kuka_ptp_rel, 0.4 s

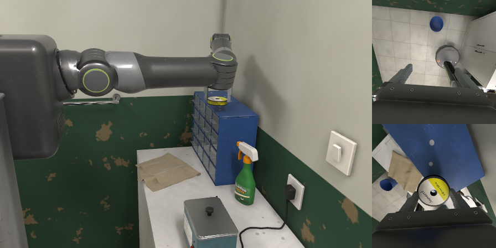R joints 14 87 72 83 -103 15, 395 -673 1256, -3 1 -100, -50 -87 1, 79. L joints 7 145 135 -41 61 -151, 311 318 1371, 0 0 -100, 0 -100 0, 110. Torso joints 921. Camera -749 -281 1576, 92 -22 -34, -22 -98 3

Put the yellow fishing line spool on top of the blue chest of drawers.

R: PTP_REL {A1 4.84, A2 -3.74, A3 -11.68, A4 -7.28, A5 0.94, A6 -10.04}
R: GRIP(71.2)
L: PTP_REL {A1 0.13, A2 -0.36, A3 0.00, A4 -0.27, A5 0.25, A6 0.21}
